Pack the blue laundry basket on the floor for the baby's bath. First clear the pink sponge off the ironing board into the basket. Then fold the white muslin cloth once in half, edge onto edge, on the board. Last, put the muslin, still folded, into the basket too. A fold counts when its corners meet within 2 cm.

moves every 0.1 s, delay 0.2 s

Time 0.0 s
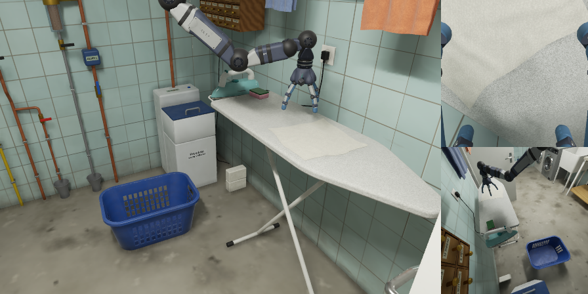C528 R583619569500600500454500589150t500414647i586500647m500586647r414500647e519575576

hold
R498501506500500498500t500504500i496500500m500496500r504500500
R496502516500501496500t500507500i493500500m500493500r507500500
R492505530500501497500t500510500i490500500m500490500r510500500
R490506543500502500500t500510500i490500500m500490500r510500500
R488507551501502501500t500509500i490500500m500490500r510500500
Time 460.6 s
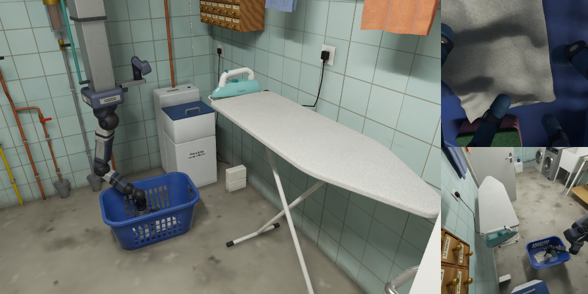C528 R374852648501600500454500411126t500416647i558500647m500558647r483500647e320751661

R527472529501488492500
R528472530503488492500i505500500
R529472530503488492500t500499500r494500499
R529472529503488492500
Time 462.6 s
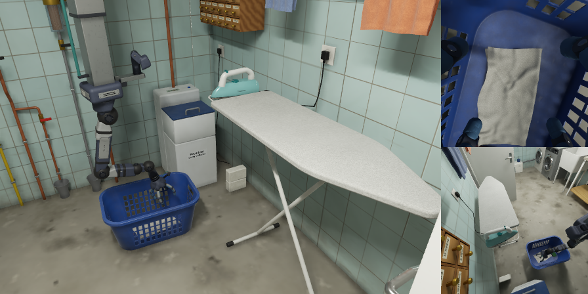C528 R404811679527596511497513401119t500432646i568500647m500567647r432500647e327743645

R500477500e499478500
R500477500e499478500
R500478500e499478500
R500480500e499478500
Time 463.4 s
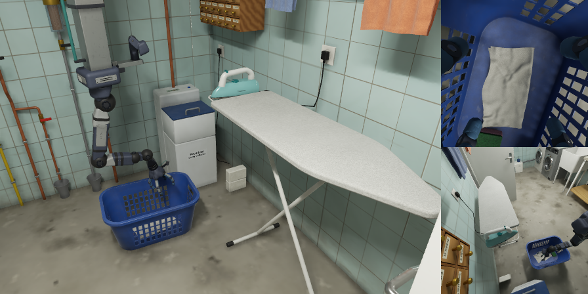C528 R404792679527596511497513401119t500432646i568500647m500567647r432500647e326724645

R500479500e499478500
R501479500e499478500
R500479500e499478500
R500478501e499478500
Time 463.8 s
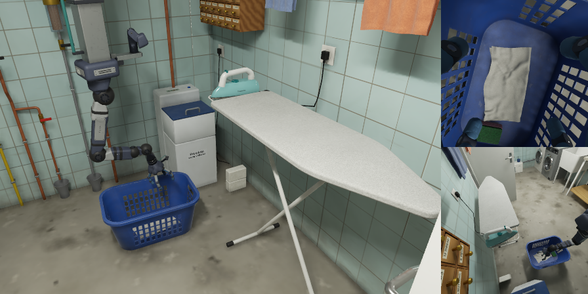C528 R404783679527596511497512401119t500432646i568500647m500567647r432500647e326715645

R500478501e499478500
R500478500e499478500
R500479500e499478500
R500482500e499478500
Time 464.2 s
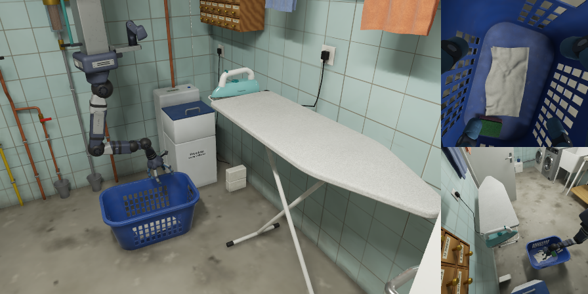C528 R404774679527596511497513401119t500432646i568500647m500567647r432500647e327707645

R500487500e500481501
R500492500e499488501
hold
R500499500500500499500
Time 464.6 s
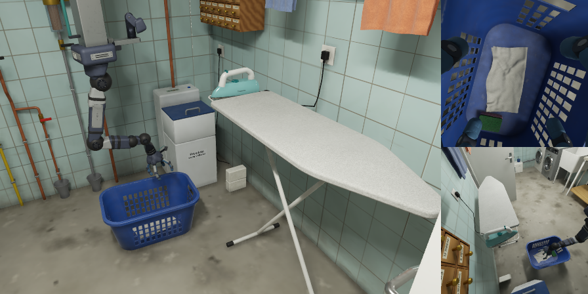C528 R404768679527596511497512401119t500432646i568500647m500567647r432500647e327698645

hold
hold
hold
hold
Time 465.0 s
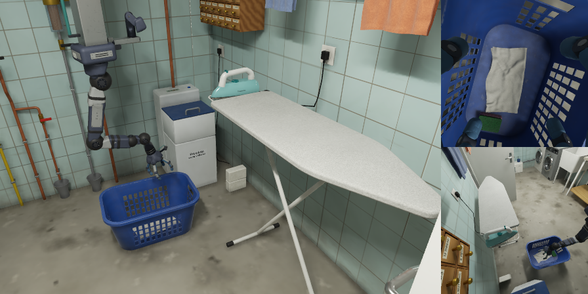C528 R404767679528595511497513401119t500432646i568500647m500567647r432500647e326697645

hold
hold
hold
hold
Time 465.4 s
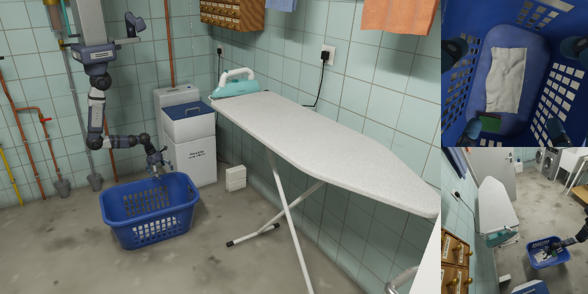C528 R404767679528595511497513401119t500432646i568500647m500567647r432500647e326697645

hold
hold
hold
hold
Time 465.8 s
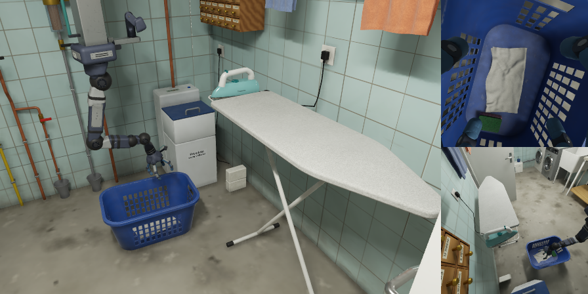C528 R404767679528595511497513401119t500432646i568500647m500567647r432500647e326697645

done
